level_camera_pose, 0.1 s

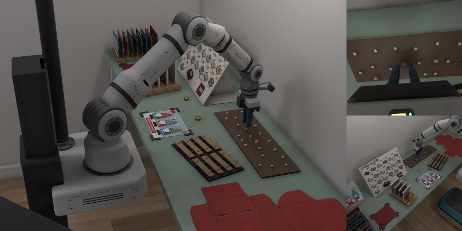R 296 982 1719, 0 100 1, 27 1 -96, 23. Base. Camera 1035, 0 48 87, 100 0 0
R574746680500600501527501404023 B500500500

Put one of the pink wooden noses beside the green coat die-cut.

R574746680501600501527501404023
